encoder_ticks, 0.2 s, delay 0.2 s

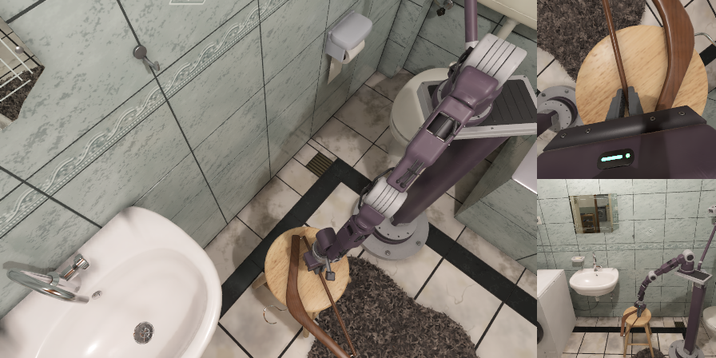R joints -46 118 -6 40 36 18 -93, 420 271 467, 1 15 -99, 95 31 6, 10. Camera 559 467 1658, 1 -41 -91, -100 5 -3
1527,3388,1976,2501,2459,2258,988,10

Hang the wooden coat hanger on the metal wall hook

1515,3373,1994,2560,2492,2191,988,0
